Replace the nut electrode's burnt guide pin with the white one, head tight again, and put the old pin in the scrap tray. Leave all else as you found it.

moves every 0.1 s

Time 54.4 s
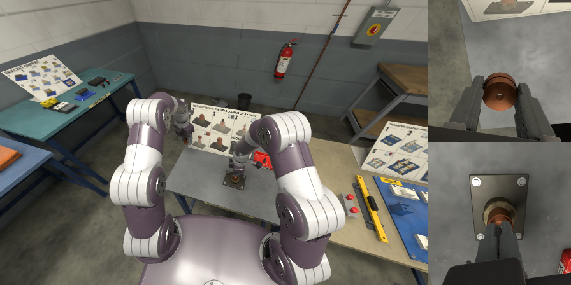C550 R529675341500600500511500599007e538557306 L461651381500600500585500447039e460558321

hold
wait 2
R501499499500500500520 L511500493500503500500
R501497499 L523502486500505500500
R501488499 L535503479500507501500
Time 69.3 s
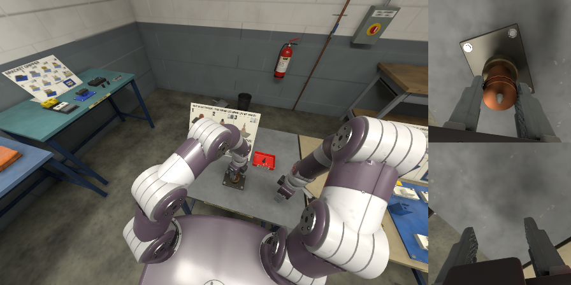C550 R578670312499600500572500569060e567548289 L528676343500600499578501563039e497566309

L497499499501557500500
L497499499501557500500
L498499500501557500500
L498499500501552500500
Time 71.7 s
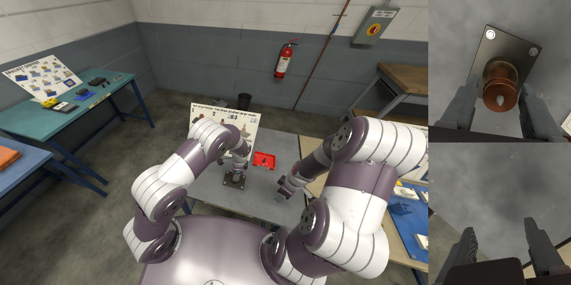C550 R579670313500600500572500569060e568548289 L528676343500600499499501600049e497566309

L499499499500443500500
L499499499500443500500
L499499499500443500500
L499499500500443500500
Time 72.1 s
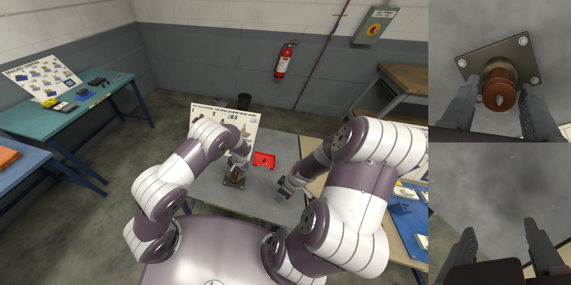C550 R579670313500600500572500569060e568548289 L528676343500600500425500566049e497566309

L499500499500443500500
L499499499500443499500
L499499499500443499500
L499499499500443500500
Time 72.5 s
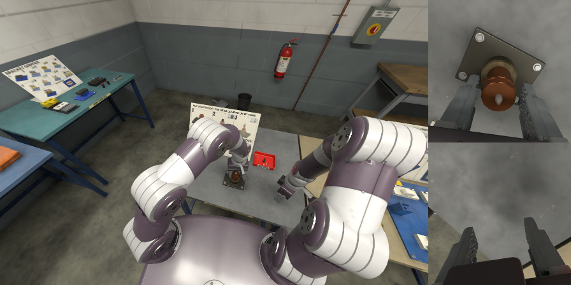C550 R579670313499600500572500569060e568548289 L528676343501600500401501489049e497565309

L499499499500443500500
L499499499500443500500
L499499499500443500500
L499499499500442500500
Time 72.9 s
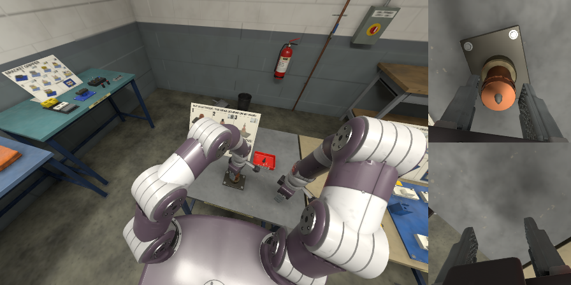C550 R579670313500600500572500569060e568548289 L528676343500600500442500419049e497566309

L499499499500442500500
L499500500500443500500
L499500500500449500500
L499499499500469499500
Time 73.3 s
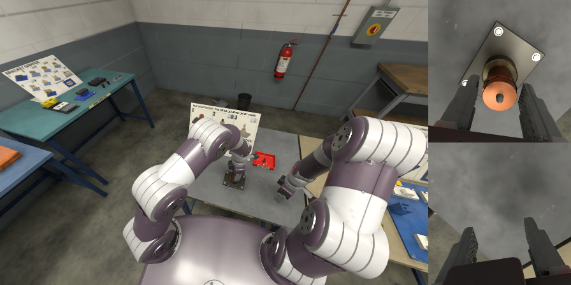C550 R579670313500600500572500569060e568548289 L528676343499600500519500402049e497566309

L499499499501488499500
hold
L499499499500501500477
hold
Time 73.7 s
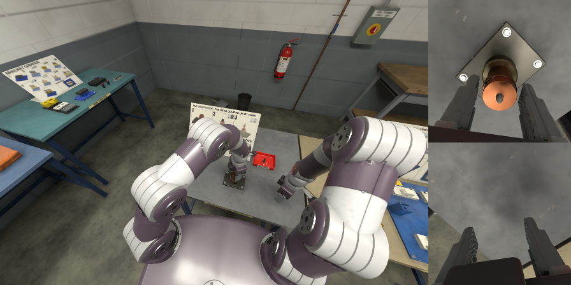C550 R579670313500600500572500569060e568548289 L528676343500600500529500404041e497566309

hold
L499499499500500500500
L499499499500505500500
L499499499500525500500
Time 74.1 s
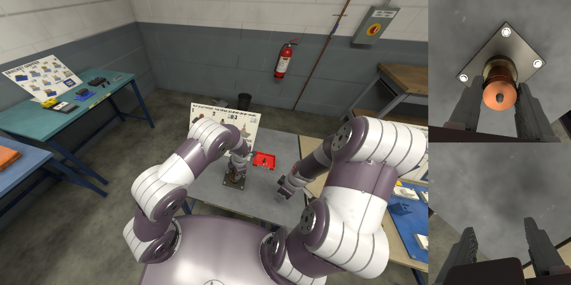C550 R579670313500600500572500569060e568548289 L528676343500600500526500404039e497566309

L499499499500546500500
L499499499500556500500
L499499499500557500500
L499499498501557500500
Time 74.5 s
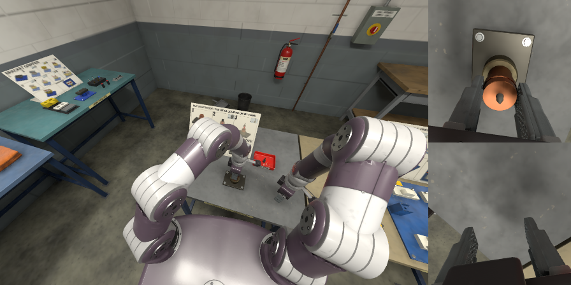C550 R579670312500600500572500569060e567548289 L528676343500600500455500411039e497566309

L499499498501557500500
L499499498500557500500
L499499498500557500500
L499499498500557500500
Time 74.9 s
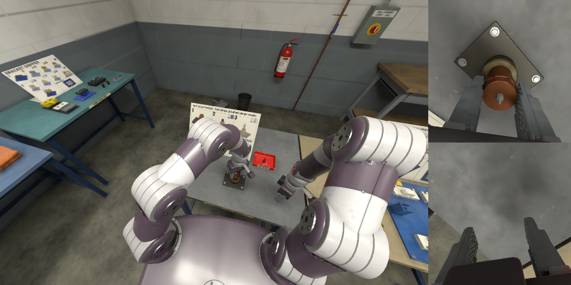C550 R578670312500600500572500569060e567548289 L528676343500600500403500474039e497566309

L498499498500558500500
L498499497500558500500
L498499497500557500500
L498499497500557500500
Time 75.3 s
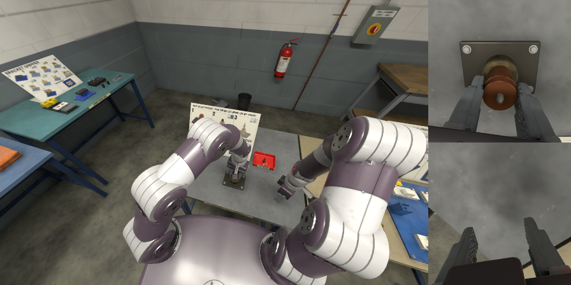C550 R578670312499600500572500569060e567548289 L528676343501600500416501555039e497566308

L497499498500557501500
L497499498500557501500
L497499498500557501500
L497499498500557501500
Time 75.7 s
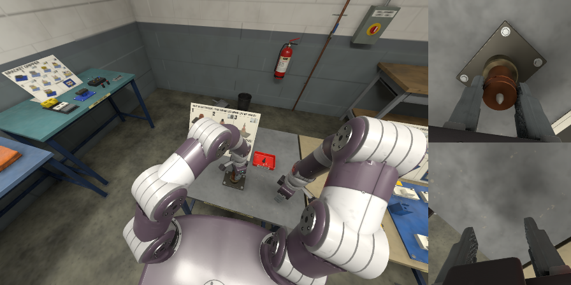C550 R578670312499600500572500569060e567548289 L528676343501600499484501599039e496566309

L497499498501558501500
L497499499501558500500
L497499499501558500500
L497499499501557500500
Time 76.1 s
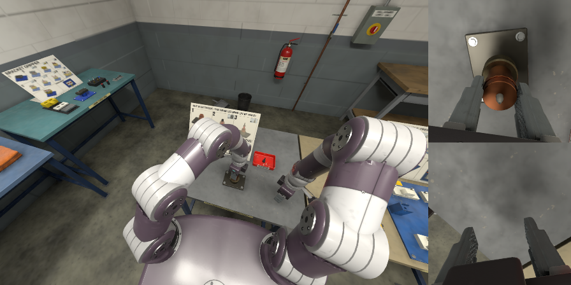C550 R578670312499600500572500569060e567548289 L528676343500600499563501578039e497566309

L497499499501557500500
L497499499501557500500
L497499500501557500500
L497499500501557500500
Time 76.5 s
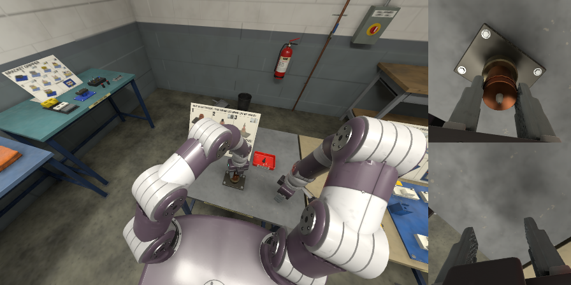C550 R578670313499600500572500569060e567548289 L528676342499600500600501505039e497566309

L498499500501552500500
L498499500500532500500
L498499500500512500500
hold
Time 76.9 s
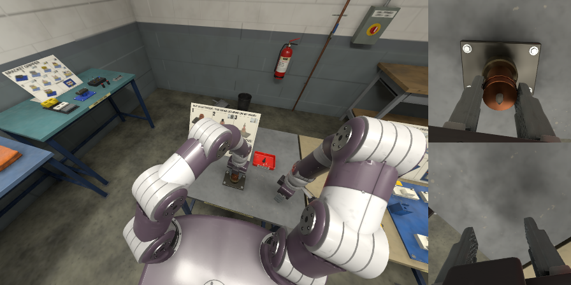C550 R578670313499600500572500569060e567548289 L528676343499600500590500457039e497566309

hold
L498499500500499500514
L498499500500499500510
hold
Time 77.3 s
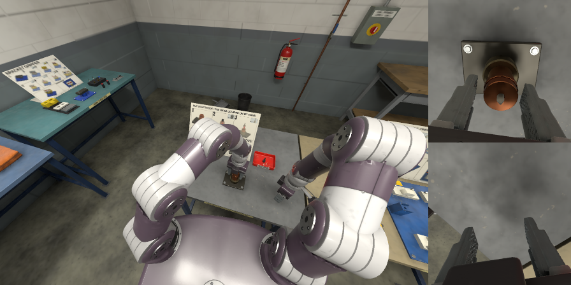C550 R578670313500600500572500569060e567548289 L528676343499600500590500457049e497566309

hold
L500499499501495500500
L499499499500475500500
L499499499500454500500
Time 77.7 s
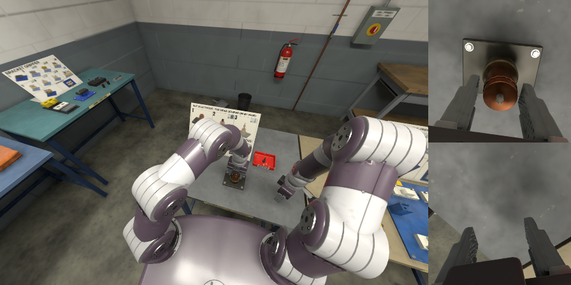C550 R579670313499600500572500569060e567548289 L528676343499600500596501471049e497566309

L499499499500444500500
L499499499500443500500
L499499499500443500500
L499500499500443500500
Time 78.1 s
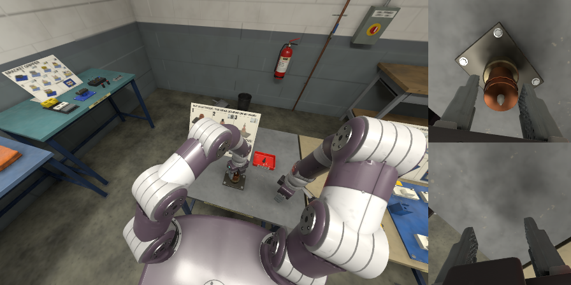C550 R579670313500600500572500569060e568548289 L528676343499600500586501551049e497566309

L499500499500443500500
L499499499500442500500
L499499499500442500500
L499499499500443500500
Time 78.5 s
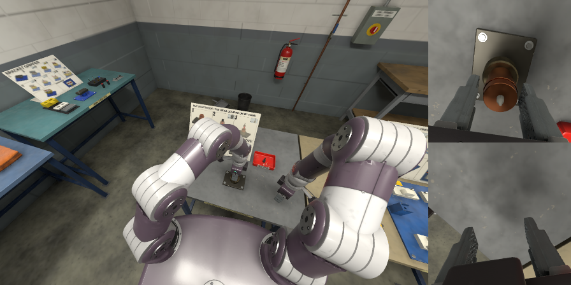C550 R579670313500600500572500569060e568548289 L528676343500600500519501598049e497566309

L499499499500443500500
L499499499500443500500
L499499499500443500500
L499499499500443500500
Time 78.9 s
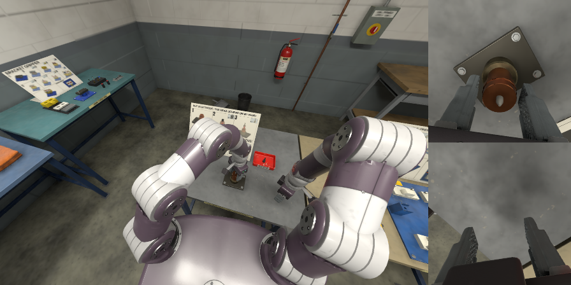C550 R579670313500600500572500569060e568548289 L528676343500600500440500580049e497566309

L499499500500443499500
L499499500500443499500
L499499499500443500500
L499499499500443500500
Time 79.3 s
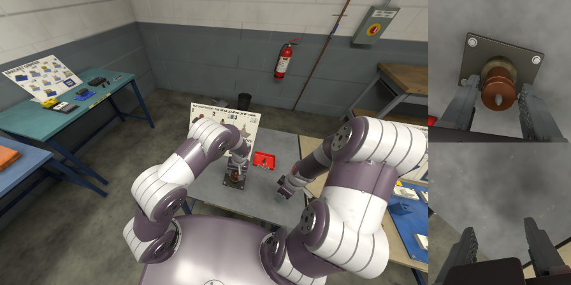C550 R579670313500600500572500569060e568548289 L528676343500600500400500510049e497566309

L499499499500443500500
L499499499500442499500
L499500499500443499500
L499500499500443500500
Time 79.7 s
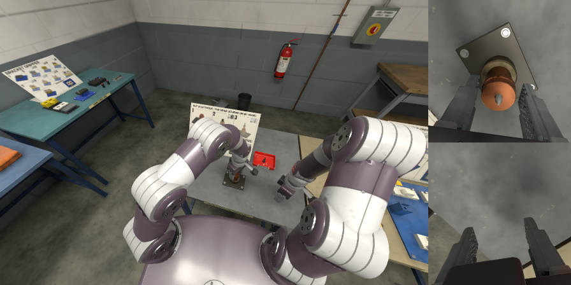C550 R579670313500600500572500569060e568548289 L528676343500600500426501432049e497566309

L499499499500443500500
L499499499500443500500
L499499499500443500500
L499499500500448500500
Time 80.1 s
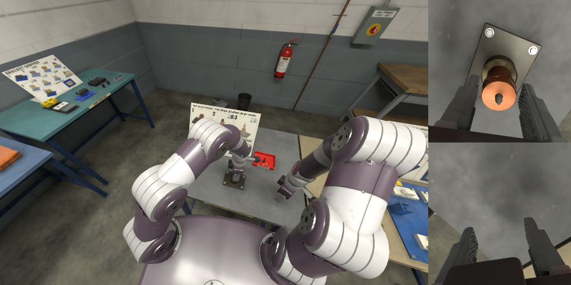C550 R579670313500600500572500569060e568548289 L528676343500600500501500400049e497566309

L499499500500468499500
hold
hold
L499499498500501500477
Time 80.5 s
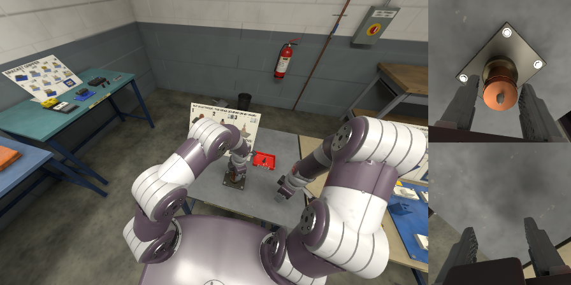C550 R579670313500600500572500569060e568548289 L528676343500600500529500404049e497566309

hold
L499499499
hold
L499499499500505500500
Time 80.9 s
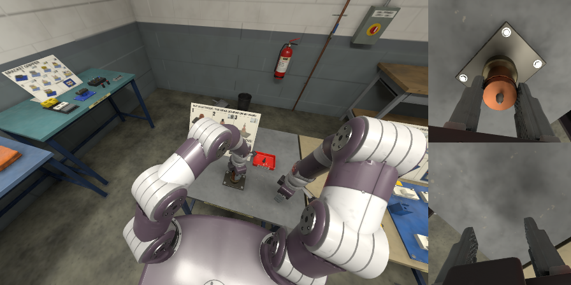C550 R579670313500600500572500569060e568548289 L528676343500600500529500404039e497566309

L499499499501525500500
L499499499501546500500
L499499499500556500500
L499499499500557500500
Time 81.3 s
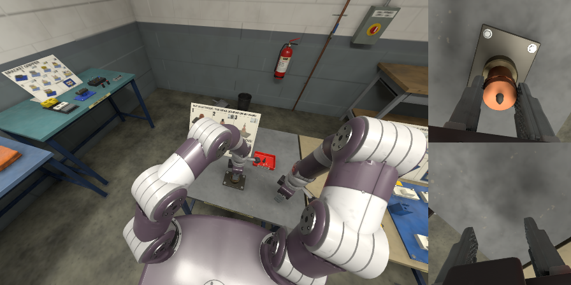C550 R579670312500600500572500569060e568548289 L528676343500600500474500404039e497566309

L499499498501557500500
L499499498501557500500
L499499498500557500500
L498500498500557500500
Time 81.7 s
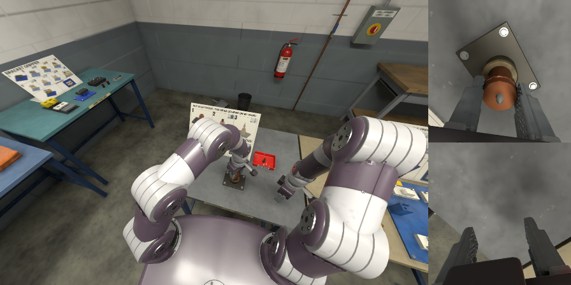C550 R578670312499600500572500569060e567548289 L528676343501600500411501455038e497566309

L498500498500557500500
L498500498500557501500
L498500498500557501500
L498500498500558500500
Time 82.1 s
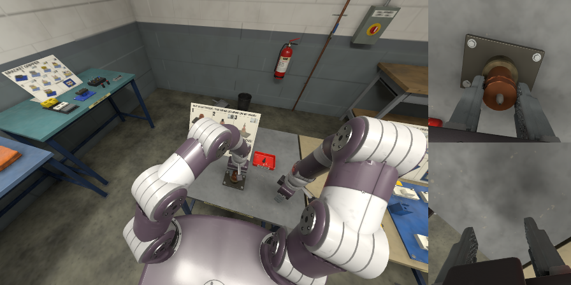C550 R578670312499600500572500569060e567548289 L528676343501600500407501536038e497566309

L498500498500558500500
L498500498500557501500
L498500498500557501500
L497500498500557500500
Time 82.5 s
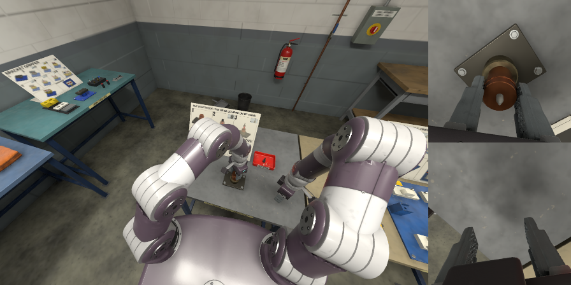C550 R578670312500600500572500569060e567548289 L528676343500600499464501593038e497566309

L497500498501557500500
L497500498501557501500
L497500499501558501500
L497499499500558501500
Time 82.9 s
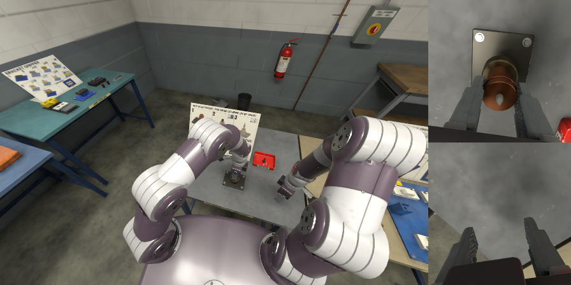C550 R578670312499600500572500569060e567548289 L528676343500600499546500589038e497566309

L497499499500557500500
L497499499501557500500
L498499499501557500500
L498499499501557500500
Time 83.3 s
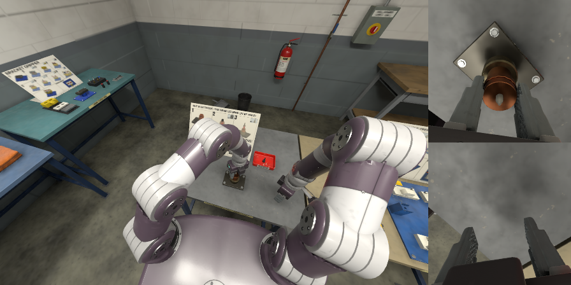C550 R578670312499600500572500569060e567548289 L528676343500600500597500526038e497566309

L498499499501557500500
L498499499500552500500
L498499499500532500500
L498499499500512500500
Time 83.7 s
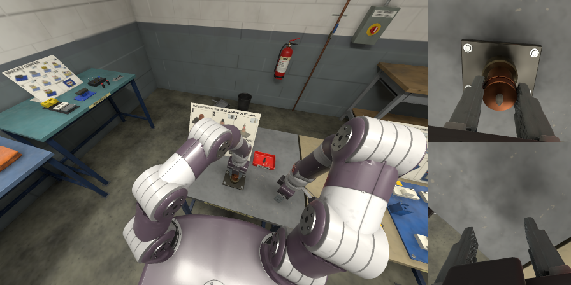C550 R578670312499600500572500569060e567548289 L528676343500600500591500459038e497566309

hold
hold
L498499499500499500515
L498499499500499500511
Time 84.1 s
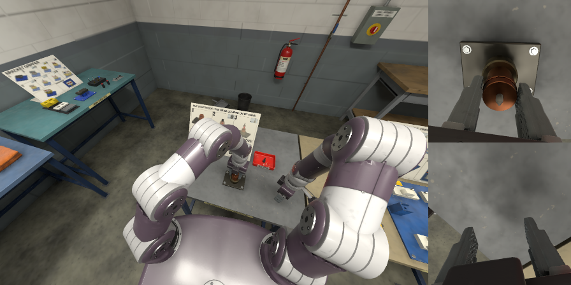C550 R578670313499600500572500569060e567548289 L528676343499600500590500457053e497566309

hold
hold
L499500500500495500500
L499500499500475500500
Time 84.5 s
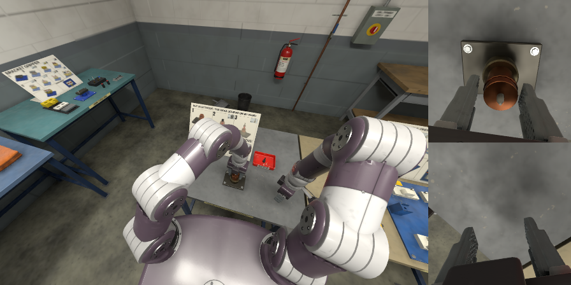C550 R579670313499600500572500569060e568548289 L528676343499600500591501460049e497566309

L499499499500454500500
L499499499500444500500
L499499499500443500500
L499499499500443500500
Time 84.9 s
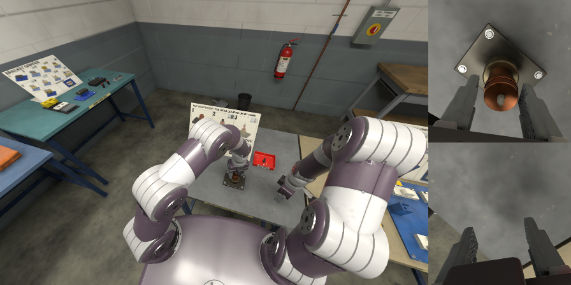C550 R579670313500600500572500569060e568548289 L528676343499600500595501532049e497566309

L499499499500443500500
L499499499500443500500
L499499499500443500500
L499499499500443500500
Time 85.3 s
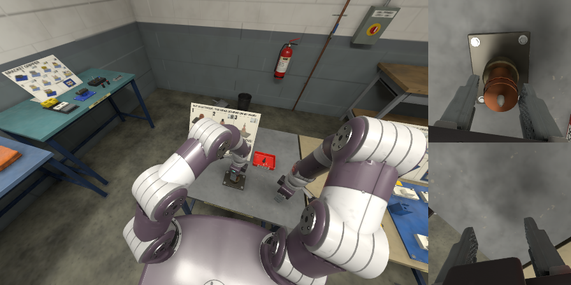C550 R579670313500600500572500569060e568548289 L528676343500600500540500592049e497566309

L499499499500442500500
L499499499500442500500
L499499500500443500500
L499499500500443500500
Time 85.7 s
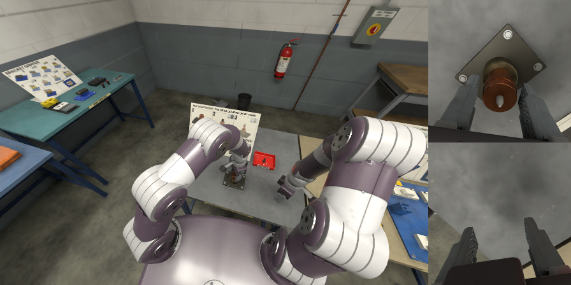C550 R579670313500600500572500569060e568548289 L528676343500600500458500591049e497566309

L499500499500443500500
L499500499500443499500
L499499499500443499500
L499499499500443500500
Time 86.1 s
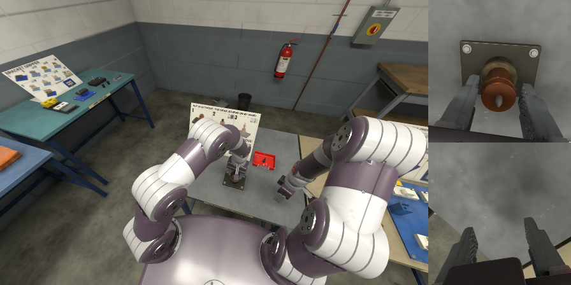C550 R579670313499600500572500569060e567548289 L528676343500600500405500530049e497566309

L499499499499443500500
L499499499500443499500
L499499499500443499500
L499499499500443500500
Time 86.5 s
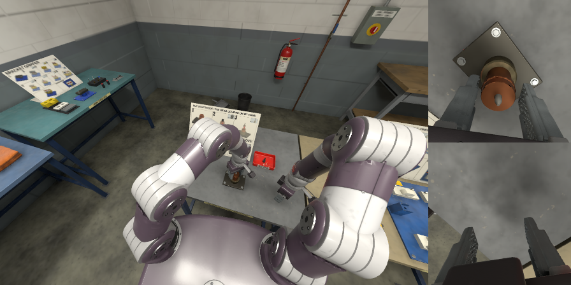C550 R579670313499600500572500569060e568548289 L528676343500600500414500449049e497566309

L499499500500443500500
L499499499500443500500
L499499499500443500500
L499499499500443500500
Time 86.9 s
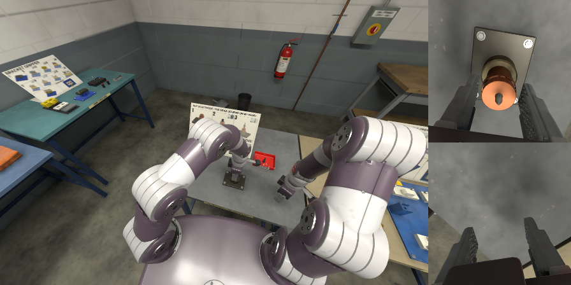C550 R579670313500600500572500569060e568548289 L528676343500600500480500402049e497566309

L499500499500448500500
L499500499500468500500
hold
hold
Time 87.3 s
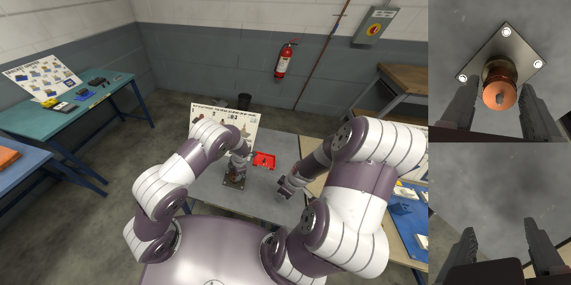C550 R579670313500600500572500569060e568548289 L528677343499600500529500404049e497566309

L499499499501500500477
hold
L499499499
hold
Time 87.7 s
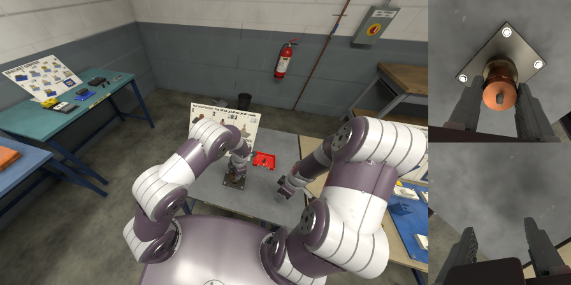C550 R579670312500600500572500569060e568548289 L528676343499600500529501404039e497566309

L499499499500505500500
L499499499500526500500
L499499499500546500500
L499499499500555500500
